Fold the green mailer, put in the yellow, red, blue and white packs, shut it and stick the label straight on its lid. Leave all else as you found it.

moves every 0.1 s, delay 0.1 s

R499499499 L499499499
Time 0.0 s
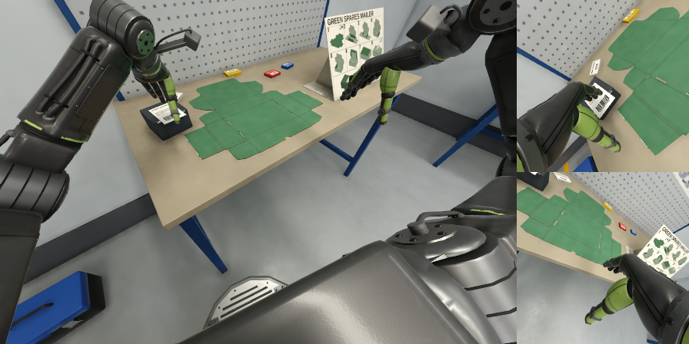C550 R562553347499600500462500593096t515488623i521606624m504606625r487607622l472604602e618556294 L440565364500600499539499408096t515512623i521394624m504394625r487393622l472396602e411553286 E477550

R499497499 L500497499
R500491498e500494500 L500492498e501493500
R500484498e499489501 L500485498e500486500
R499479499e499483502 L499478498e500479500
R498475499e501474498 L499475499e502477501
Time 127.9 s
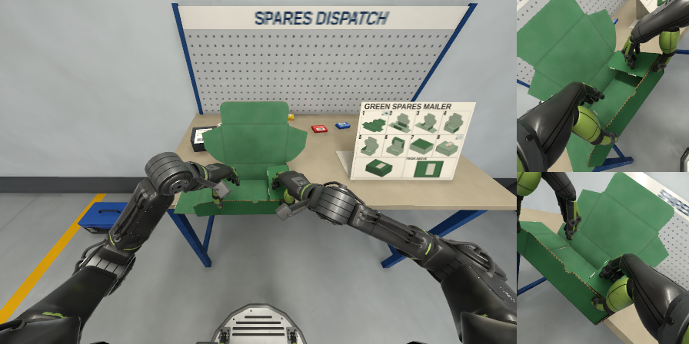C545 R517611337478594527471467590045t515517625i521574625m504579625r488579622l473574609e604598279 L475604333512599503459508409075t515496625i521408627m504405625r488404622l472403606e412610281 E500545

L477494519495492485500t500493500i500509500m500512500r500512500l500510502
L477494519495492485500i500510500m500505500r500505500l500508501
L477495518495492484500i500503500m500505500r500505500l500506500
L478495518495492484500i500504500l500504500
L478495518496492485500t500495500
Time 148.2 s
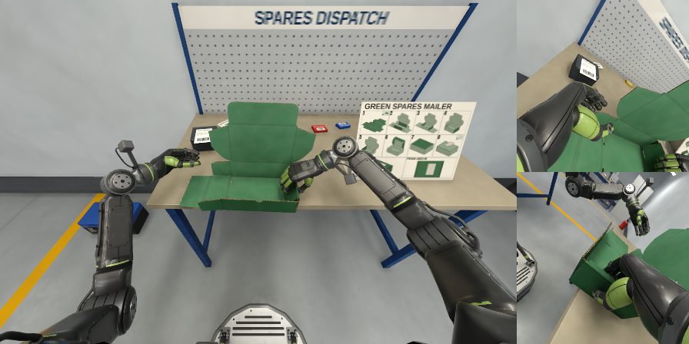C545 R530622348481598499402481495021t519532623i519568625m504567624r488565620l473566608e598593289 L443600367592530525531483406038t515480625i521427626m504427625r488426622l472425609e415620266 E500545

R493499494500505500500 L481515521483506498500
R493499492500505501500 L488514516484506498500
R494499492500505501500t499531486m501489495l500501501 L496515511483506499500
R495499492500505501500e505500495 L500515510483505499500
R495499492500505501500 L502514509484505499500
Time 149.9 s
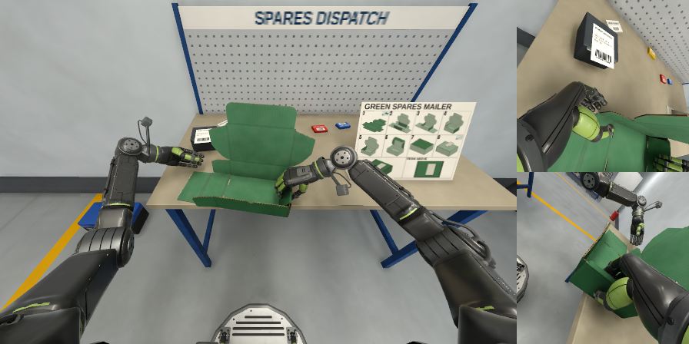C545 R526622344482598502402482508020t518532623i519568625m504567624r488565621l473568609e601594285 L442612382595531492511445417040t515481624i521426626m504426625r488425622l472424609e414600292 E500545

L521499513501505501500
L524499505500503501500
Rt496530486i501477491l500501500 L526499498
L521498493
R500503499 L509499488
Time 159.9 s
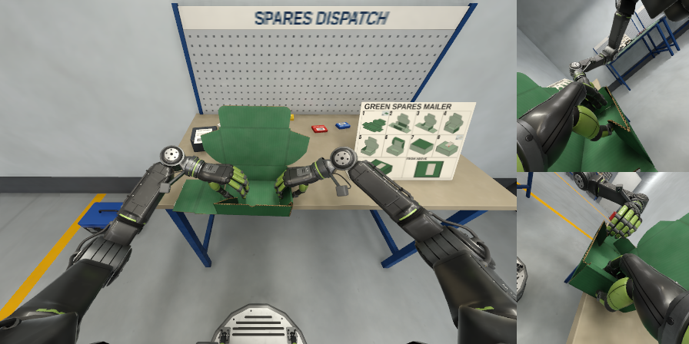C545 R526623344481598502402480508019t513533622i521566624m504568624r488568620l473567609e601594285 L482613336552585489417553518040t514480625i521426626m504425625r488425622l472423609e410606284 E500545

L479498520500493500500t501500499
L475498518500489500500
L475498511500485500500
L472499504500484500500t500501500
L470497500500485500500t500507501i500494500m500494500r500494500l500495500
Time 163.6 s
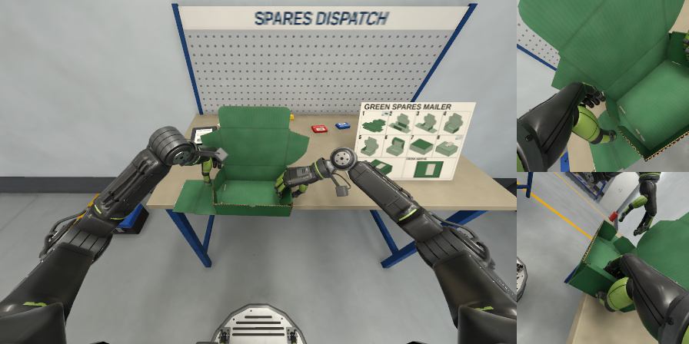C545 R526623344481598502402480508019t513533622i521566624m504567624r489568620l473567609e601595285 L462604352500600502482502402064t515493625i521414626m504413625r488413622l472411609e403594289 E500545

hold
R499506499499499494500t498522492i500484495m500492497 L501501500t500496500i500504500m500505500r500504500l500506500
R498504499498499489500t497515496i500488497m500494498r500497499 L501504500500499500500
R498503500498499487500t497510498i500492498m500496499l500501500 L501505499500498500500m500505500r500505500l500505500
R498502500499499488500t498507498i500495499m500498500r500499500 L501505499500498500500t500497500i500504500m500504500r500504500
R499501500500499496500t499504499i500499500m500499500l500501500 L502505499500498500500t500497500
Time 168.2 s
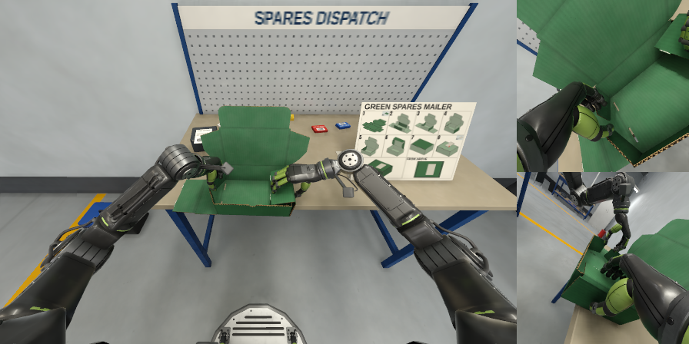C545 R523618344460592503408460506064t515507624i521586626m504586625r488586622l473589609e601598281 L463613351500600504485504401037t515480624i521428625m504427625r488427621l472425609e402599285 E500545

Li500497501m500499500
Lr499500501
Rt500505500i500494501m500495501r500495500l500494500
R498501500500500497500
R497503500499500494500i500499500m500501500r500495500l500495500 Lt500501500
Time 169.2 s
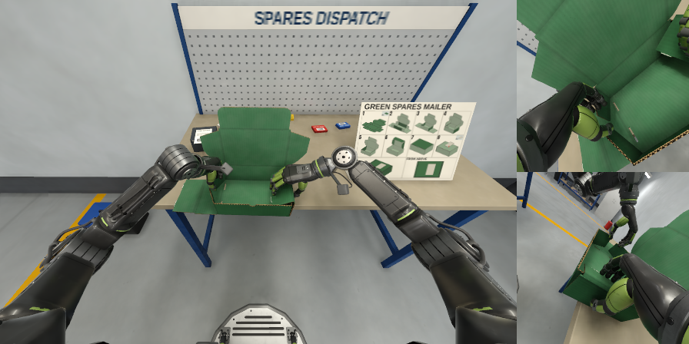C545 R523620344474597501404474506052t515514625i521580626m504582626r488579622l472580609e600595285 L463613351500600504485504401037t515479624i521427626m504427625r487428622l472425609e402599285 E500545

R502505499499501493500t500506499i500494499m500496499r500496500l500497500 Lr501497500
R502505499499501492500i500494499m500496499r500496500l500497500
R503504500500500492500t500504500i500495500m500497500r500499500l500497500
R503503500500500492500t500504500m500497500r500499500l500497500 Lr500501500
R503503499499500492500t500504500i500497500r500499500l500497500
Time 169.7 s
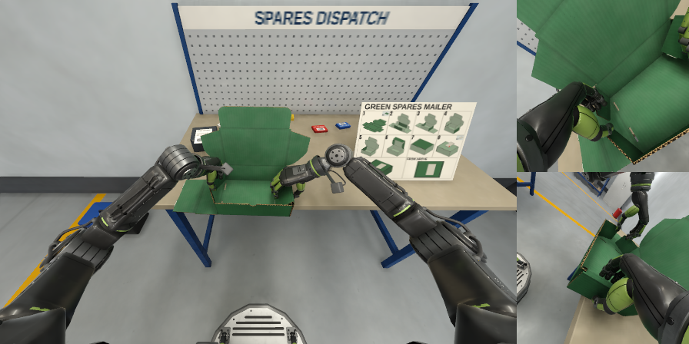C545 R524623344487599501401487507041t515520624i521575625m504577625r488575622l473576609e599593287 L463614351500600504485504401037t515479624i521427626m504427625r488425622l472425609e403599285 E500545

R504503499500500493500t500504500i500496500m500497500l500497500
R504503499500500495500t500503500m500497500l500497500
R504501501t500503500i500496500m500497500r500499500l500497500
R503499503500500501500t500504499i500496500m500497500l500497500
R503498504t500505499i500495500m500497500r500499500l500497500
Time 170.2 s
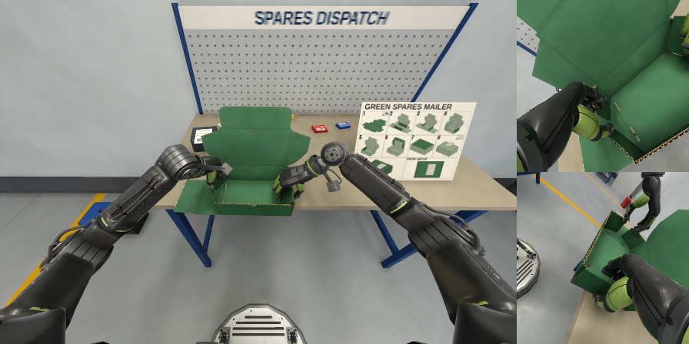C545 R527625345497600500400497507031t515526624i521571625m504573625r488573622l473571609e598592289 L463614351500600504485504401037t515479624i521427626m504427625r488427622l472425609e403599285 E500545

R502497505500500502500t500506499i500495499m500496500r500499500l500497500
R502496505500500502500t501507499i500494499m500496500
R502497504501500502500t501509499i500494499m500496500r500498500l500498500
Rt501509498i500494499m500496499l500498500 L500499499
Rt501510498i500493499m500495499l500497500
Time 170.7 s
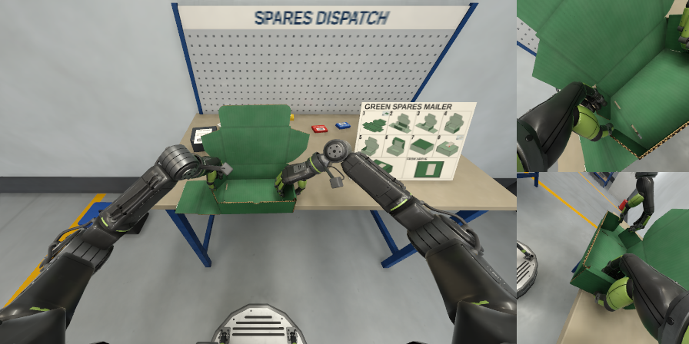C545 R528624347494600500400494507023t515530623i521567625m504569625r488572622l473568609e598591289 L463614351500600504485504401037t515479624i521427626m504427625r488427622l472425609e402599284 E500545

Rt501510497i499492498m500495498r500498500l500497500
Rt501509497i499492498m500495499l500497500
Rt500509497i499493498r500498499l500497500
Rt500508498i500493498m500497500r500498499l500497500
Rt500508498m500497500l500498500
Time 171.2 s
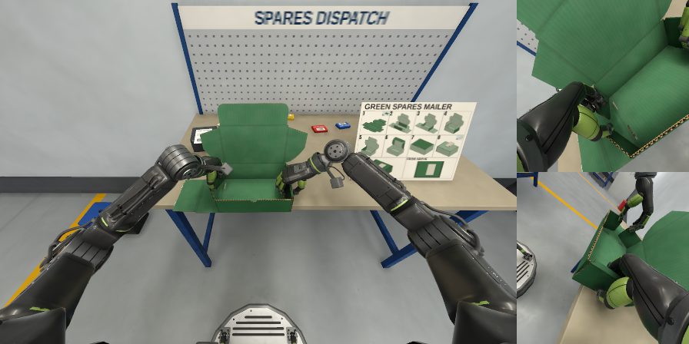C545 R528624347493600500400493507008t516538621i520560624m504562624r488569621l473564609e598592289 L463614351500600504485504401037t515479624i521427626m504427625r488427622l472425609e402599284 E500545

Rt500509497i500493498
Rt501510496i500492498m500496499r500499500l501497499
Rt501512496i500491498
Rt501513496i500490497m500495499
Rt501514495r500499500
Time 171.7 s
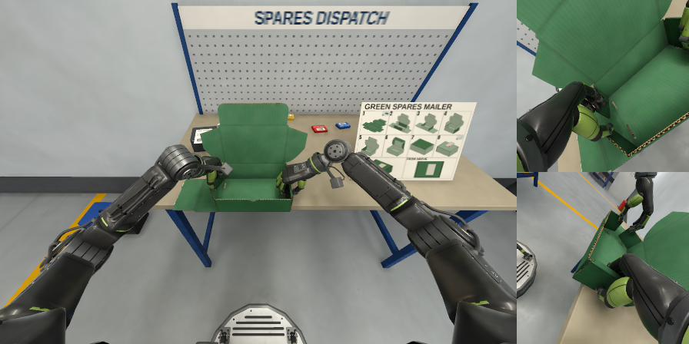C545 R528624347493600500400493507005t516540621i521559624m504560624r488567621l473562609e598592289 L463614351500600504485504401037t515479624i521427626m504427625r488427622l472425609e402599284 E500545

Rt500513495l500499500 L500498499t500504500i500496500m500497500r500496499l500496500
Rt500505498i499496499m500498499 L502485498500501500500t500516500i500484500m500485500r500486500l500485500
R500497499t500499500i500501500m500501500r500501500l500501500 L504470498500503500500t500521500i500479500m500479500r500480500l501482498
R500481499t500497500i500503500m500503500r500504500l500503500 L510473497500508500500r500483500
R500461499t500496500i500505500m500505500r500506500l500504500e502483510 L516488496499514501500l500493497
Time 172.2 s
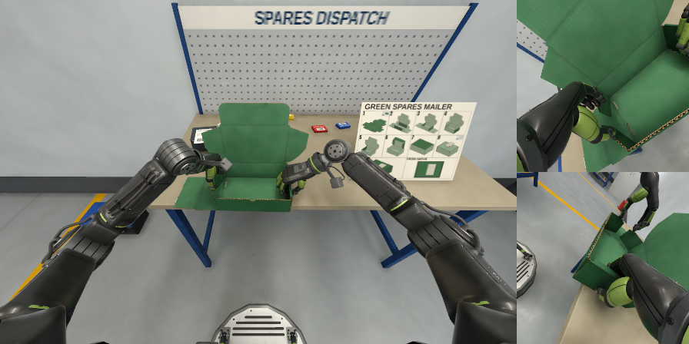C545 R528624347493600500400493507006t516539622i521559625m504560624r488567621l473562609e598591289 L464608351501600504483504402062t515491625i521414626m504414625r488414622l472411609e403596287 E500545

R500458499500500503500t499485501i500513500m500513500r500512501l500512500e504483508 L519496495499517501500l499495498
R499467500500500507500t499482501i500514500m500514500r500507501l500512500 L520498494499518500500
R499479500500499512500t499482501i500513500m500513500r500502501 L523501496499518500500
R498488500501499516500t499487500i499508499m500503500l500504500 L525506499499518501500
R498493501501500517500t500495500i499500500m500498500 L527508501499517501500
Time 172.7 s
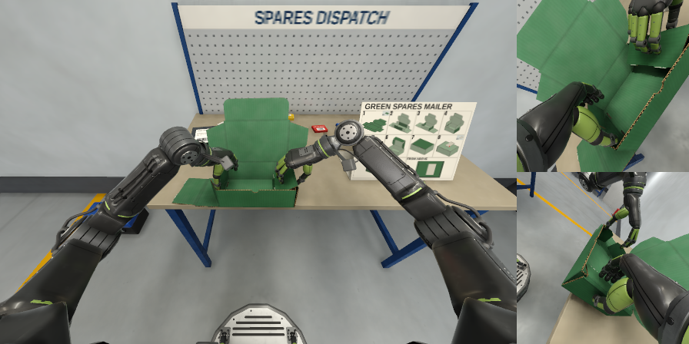C545 R527606348480598501402480506046t515517624i521577625m504578625r488576622l473576609e600588290 L476605349500600501451501413080t515501624i521406626m504406625r488405622l473407608e408594292 E500545

R497494501501500517500t500502500i500496500 L528509502500517500500
R497494500501499517500t500505501 L524515502500515500500
R496494500501499517500t500505501 L518523503500511500500
R496494501500500517500 L510535504500506500500
R496494500501500517500 L503543505500502499500
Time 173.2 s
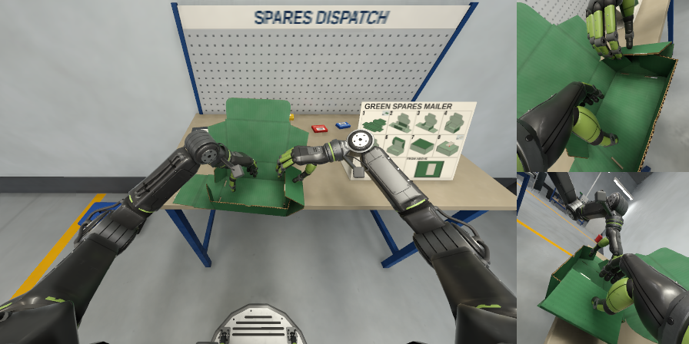C545 R524602349449586502414449505041t515518624i521575625m504574625r488575622l473577609e599596285 L488615351499600500429500429080t515501624i521406626m504406625r488405622l473407608e415598294 E500545

R496494500501500517500 L499537502
R496494500501499517500 L499523500
R496495501501499517500 L499515500
R496496501501500517500 L500513499
R496502501501500515500 L499510498
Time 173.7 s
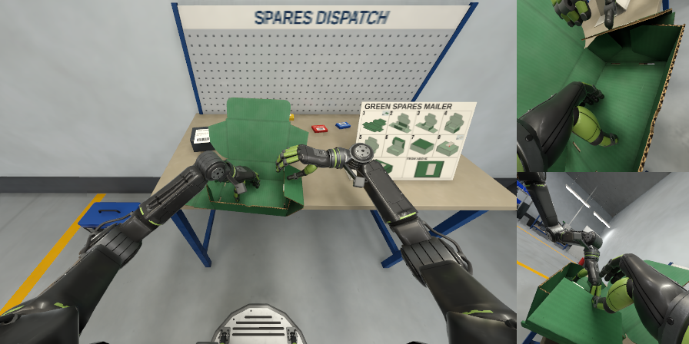C545 R521599350424565503435424503041t515519625i521575625m504574625r488575622l473577609e593605281 L489629353501600501429501430080t515502624i521406626m504406625r488405622l473407608e415602290 E500545

R497511501500499512500
R497514501500499507500 L498510498m501499501
R498515500500500502500
R499514500t500492500e500502498 Lt501497501
R499515500t499487501 Lt500497501
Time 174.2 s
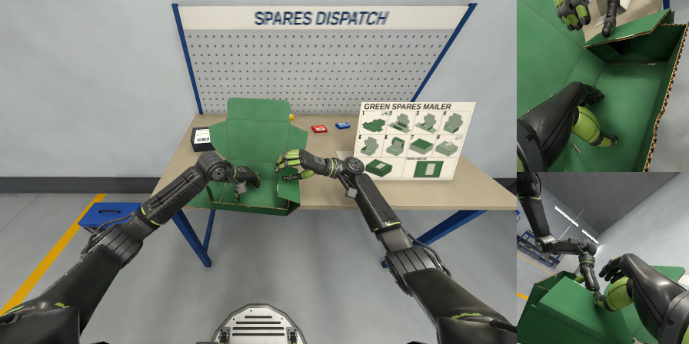C545 R520602351415552504448415502031t516529623i521575625m504574625r488575622l473577609e588609281 L489630353500600501429501430081t515502624i521406626m504407625r488405622l473407608e415602291 E500545

R500507500t500482502 Lm500498501
R499496499t499478503 Lt500497501
R499490499t499475503
R500487500t499477502
R500490500t499481502 Lt500496500m500497501
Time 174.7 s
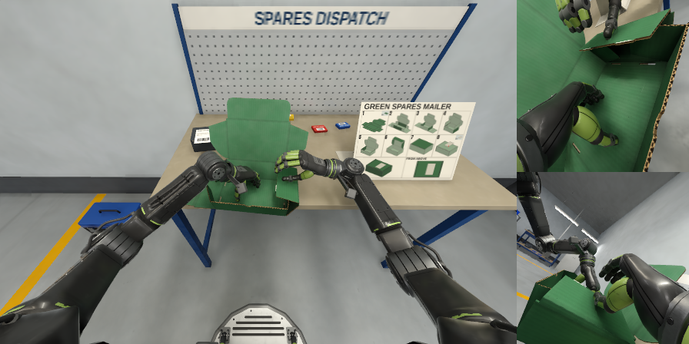C545 R520602351415553504447415502036t515524623i521575625m504574625r488575622l473577609e589609281 L489629354500600501429501430081t515502625i521406626m504407625r488405622l473406608e416602291 E500545

Rt499487501 Lt500496501i500501500m500499501
Lt500489501i500505500m500502500
Rt499494500 Lt501483501i500508501m500504500
Rt499495500
Rt499497500 Lt501485501
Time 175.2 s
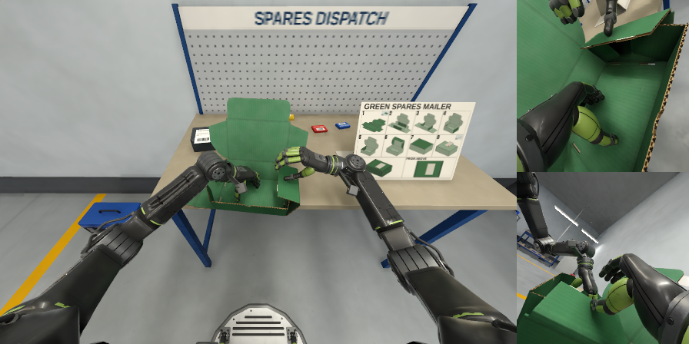C545 R520599351415553504447415502047t515512625i521575625m504574625r488575622l473577609e589608281 L489629354500600501429500430078t515501625i521410626m504406625r488405622l473406607e415602291 E500545

Rt499498500 Lt500489501i500503500m500501500
Rt499499500 Lt500493501i500501500
Rt499500500 Lt500495500i500500499m500499500
Rt499501500 Lt500496500i500499499m500498500
Rt499502500 L498511498t500497500i500498500
R499500503500498500500t499502500 L498511498500498500500
R500500506500496500500t499503500 L498510498500496500500m500497501
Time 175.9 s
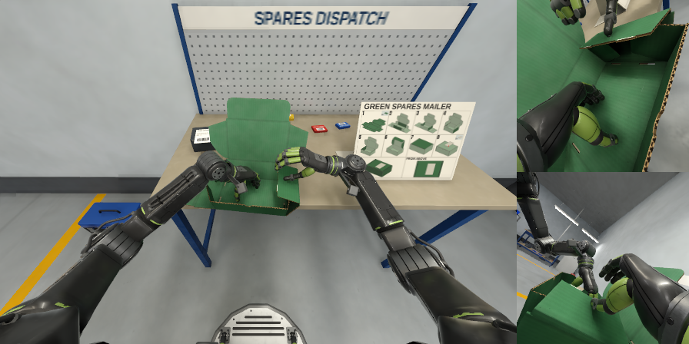C545 R520600351415553503447415502044t515515625i521575625m504574625r488575622l473577609e589608282 L489630354500600500429500430077t515501624i521409625m504409624r488405622l473406607e415603291 E500545

R500499507500495500500 L498511499500495500500t501497501i500497500
R499499506500495500500t500502500 L499511500500495500500t502498501
R499499506500495500500t500502500 L499511499499495500500
R498500505 L498510498499495500500
R493502503500502500500 Lt503495501
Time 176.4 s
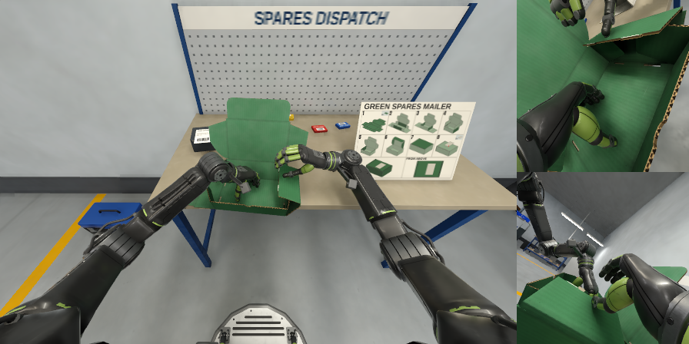C545 R520600354415553496447415498041t515519625i521575625m504574625r488575622l473577609e585604288 L489630354500600501435501424080t511503624i521407626m505408625r488405622l473406607e416603291 E500545

R488505501500506499500 Lt504492501i500502500m499499501
R486506500500507500500 Lt504489501i499503500m499500501
R485506499500505500500 Lt504488501
R484505499500503500500 Lt504490501
R485504500t501496499 Lt504492501i500501500m499500500
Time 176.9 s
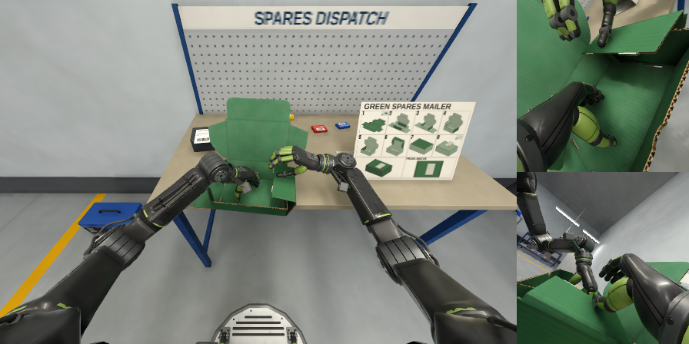C545 R514602355415553503447415502038t514522624i521575625m504574625r488575622l473577609e583608285 L489630354500600501436501423080t511502624i521408626m505407625r488405622l473406607e416603291 E500545

R491503500 Lt504494501i501500500
Rt501495500 Lt504495501i500499500m499499501
hold
Rt501495501 Lt504496501
Rt501495501 L498506498
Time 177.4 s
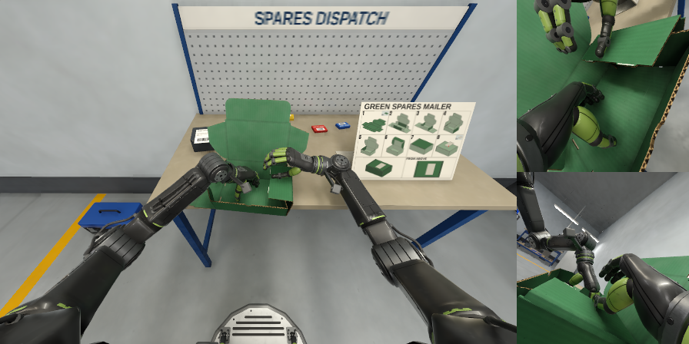C545 R511603355415553503447415503038t515521624i521575625m504574625r488575622l473577609e582609285 L489630354500600501436501423080t511502624i521408626m505407625r488405622l473406607e417603291 E500545

Rt501494501 L495489496i500499500
L493471493500499500500t504497501
Rt500493501 L493457488502498499500t501501500i500498500e490486506
Rt499493501 L495457481503497498500i500499500m500499500e489488504
Rt499492501 L499461476505496497500
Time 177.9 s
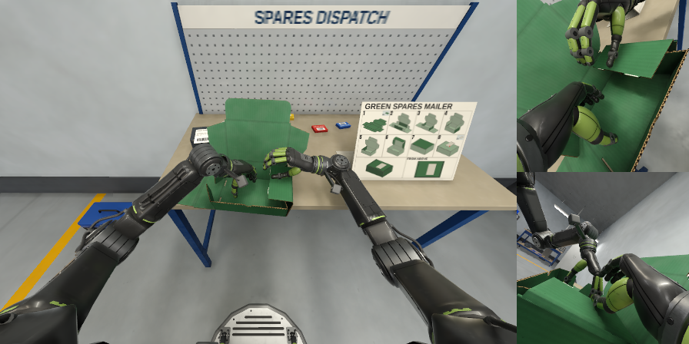C545 R511603354415553503447415503039t516521624i521575625m504574625r488575622l473577609e582609284 L487617349501600502437502422078t515500625i521406626m504406626r488405622l473406607e414600291 E500545

L504467472506495496500
L512475467508494495500
L520483465510492495500
L529490471510492494500
Rt500492500 L535495480511492493500
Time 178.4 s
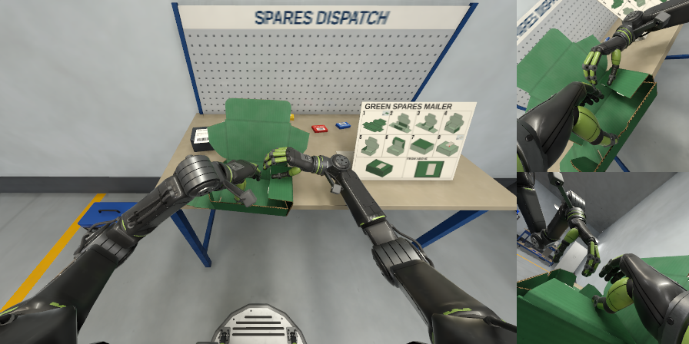C545 R511603355415553503447415502040t515520624i521575625m504574625r488575622l473577609e582609285 L493603334509598518448520417080t515501624i521406626m504405626r488405622l473406607e413601290 E500545

L540500487511491493500
L543503492511491494500
L544507496510493495500
Rt500491501 L542510499508494495500e534510497
L535517501506496496500
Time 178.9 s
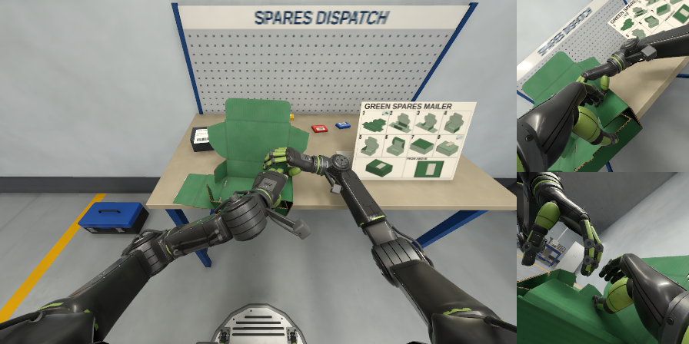C545 R511603355415553503447415502039t515520624i521575625m504574625r488575622l473577609e582609285 L516605330515591539465541416080t515501624i521406626m504405626r488405622l473406607e433610289 E500545

L524522502504497498500
L512521501
R499501499 L502516499501500499500
R498501499t500490501 L495509500
R497501499 L491504500
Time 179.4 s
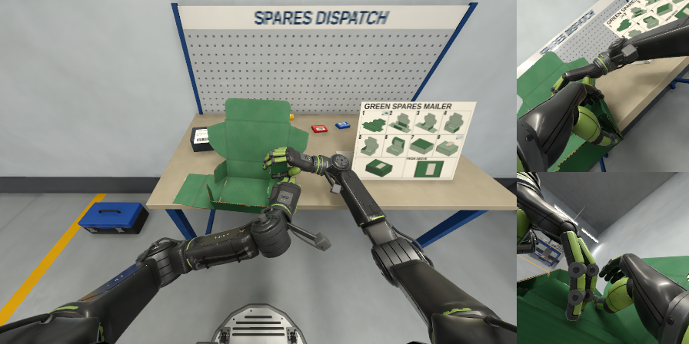C545 R510603355415553503447415503040t515520624i521575625m504574625r488575622l473577609e582609285 L525615331516588544469547417080t515501624i521406626m504404625r488405622l473406607e439615285 E500545

R497501500 L490502501
R497502500e501498502 L491502501t500493500i500506500m499508500r500507500l500507502
L495501502t500488500i500511500m499512500r500512500l500511502
L498499503t500488500i500506500r500512500l500506501
L500499504t500496500i500497500m500512500r500505500l500502499
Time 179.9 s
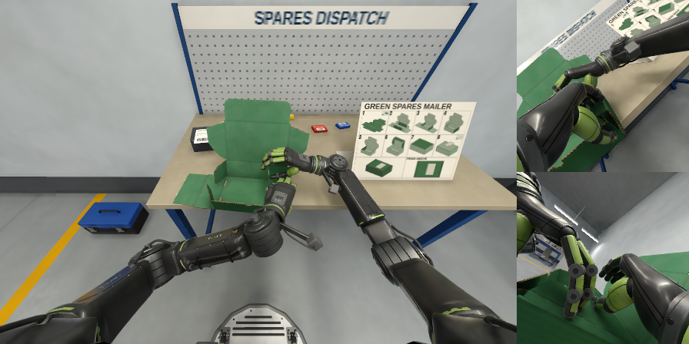C545 R509603355415553503447415503042t515518625i521575625m504574625r488575622l473577609e582608285 L522615332517588545469548418070t515493624i521411626m504406625r488414622l473415610e436615284 E500545

Rt499493500 L500500503t500502500i500494500m500512500r500503500l500500499
Rt499494500 L500499503t500494500i500504500m500501500r500498500l500498500
R500500499 L500499504
Lm500498500
Rt500495500 Lt500493500i500504500m500501500r500501500l500502500
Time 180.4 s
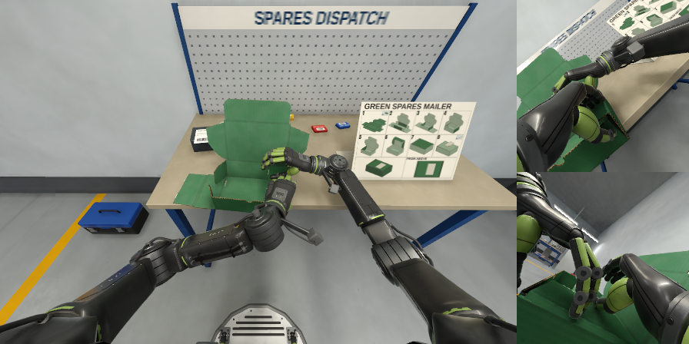C545 R509603355415553503447415503042t514517625i521575625m504574625r488575622l473577609e582608285 L522614334517588544469547417062t515489625i521415626m504410625r488415622l473412609e437614286 E500545

Lt500494500i500504500m500503500r500502500l500503500
Rt500496500 Li500504500
Li500504500m500504500r500502500l500502500
Rt500497500 Lt500495499i500504500m500504500r500502500
R502498499t501491499i500505500m500506500r500506500l500506500 Li500504500
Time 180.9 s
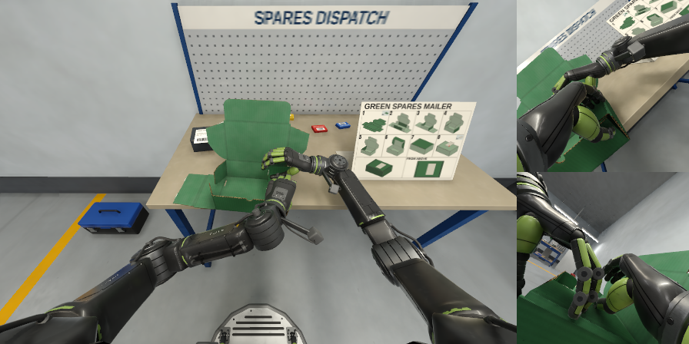C545 R509603355415553503447415503042t515518625i521575625m504574625r488575622l473577609e582608285 L522614334517588544469547417058t515486625i521416626m504411625r488418622l473416609e437614286 E500545

R514488500498501500500t501476498i500517500m500518500r500516500l500517498 Li500504500m500505500r500502500l500501500
R529476500494503500500t502464496i500528500m500529500r500529500l499525494 Lt500495500i499505500l500502500
R535472500490504500500t500471496l499520494 L500500499
R533475499486505500500t500490499
R527489498484507500500t499502501i500503499m500504500 Lt501494500r500501500
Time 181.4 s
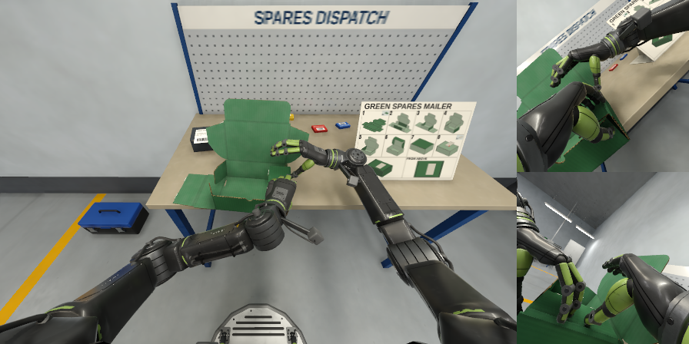C545 R523593355415553501448417518096t516483621i521603625m504603625r488604622l472603603e591605283 L523614334517588544469547417056t515486625i521418626m504412625r488419622l473418609e437614286 E500545

R523506496483507500500t500506502 Lm500504500r500502500
R521513494483507500500
R521514494483507500500t500502501e519498482 Lt501494499
R520514495483507500500 Li500504499l500501500
R520514495483507500500 Lm500504499
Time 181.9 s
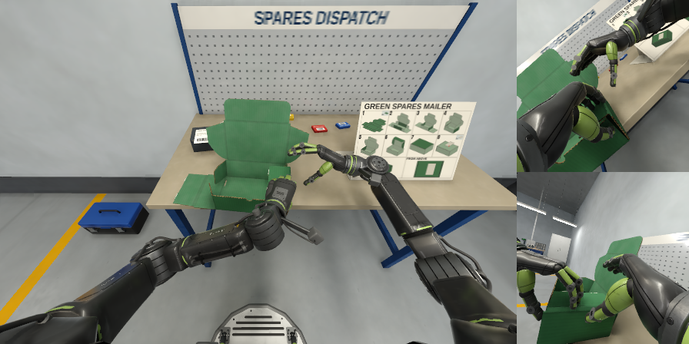C545 R535598353415553496452427548096t515489623i521604625m504605625r488605622l472603603e600604275 L523614334517588544469547418055t515485625i521418626m504412625r488420622l473418609e437614286 E500545

R517513496484507500500 Lm500505500
R513512499484507500500 Lt501493500r500502500
R508510502483507500500 Li499503500l500501500
R504509503483507500500 Li499503500m501504500
R503508504483506500500 Lt501493499
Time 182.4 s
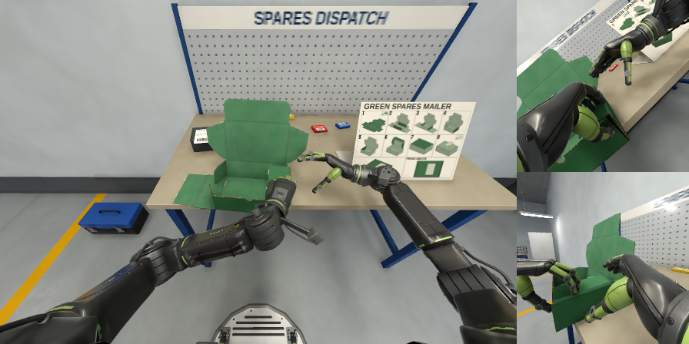C545 R543605353414550491461446575096t515490624i521604625m504605625r488605622l472603603e607603268 L522614334517588544469547418054t515485625i521419625m504413625r488421622l473420609e436614286 E500545

R503508504483507499500 Lt501494499
R503508504484507499500 Lt501496499
R503507504484507500500e509489500 Lt500497500i499502500m500503500
R504507505483507500500 Lt500498500
R503508505484507500500 Lt500498500i500501500m500502500
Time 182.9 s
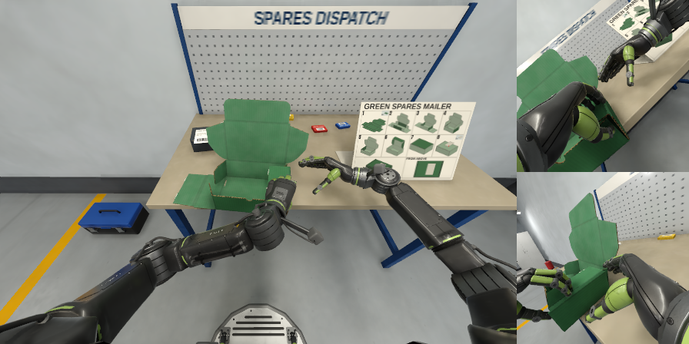C545 R545610355412545486473476593096t515490624i521604625m504605625r488605622l472603603e612597267 L522614334517588544469547418054t515485624i521420625m504413625r488421622l473420609e436614286 E500545

R496510509485506499500 Lt500499500
R488512514487505499500
R478515521490505500500
R471516525492504500500 Lt500498500
R471510518495502499500 L497501500t501496500m500503500
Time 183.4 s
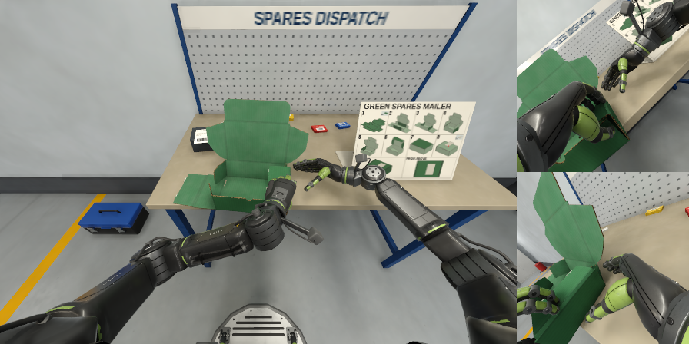C545 R537618365410542484482499598096t515490624i521604625m504605625r488605622l472603603e606597276 L522614334517588544469547418054t515486624i521419625m504413625r488421622l473420609e436614286 E500545

R476502507 L496501500
R480498501 L495501500
R481497500t500504501i500495501m500495500r500496500l500497502 L496501500500501500500t499498500m500502500
R487498497t500505501i500492501 L496502500
R494499493m500495500r500496500l500497502 Lt498499500
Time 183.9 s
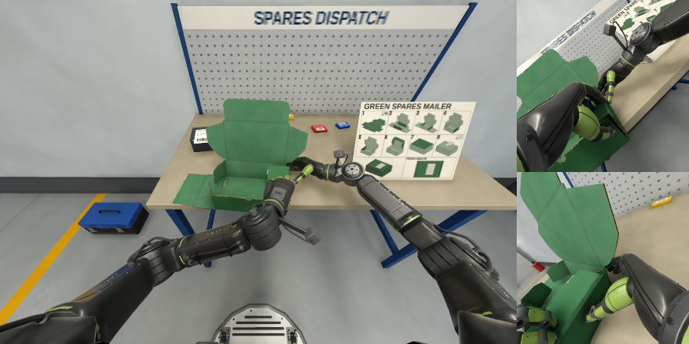C545 R527619367411542484482500598094t514492624i521599625m504601625r488602622l472601604e602598280 L521614335517588545468548418053t516485625i521419625m504413625r487421622l473420609e435614285 E500545

R497499489t501504500i500498500m500499500r500495500l501496502 L499501499t499500500
R498500488t501511502i500496501m500497500r500493500l501494503
R498500488t502529502i499485502m500492500e507498494
R497499489t503545497i499475501m500487500l500498501
R497499492t503539497i499479501m500490500
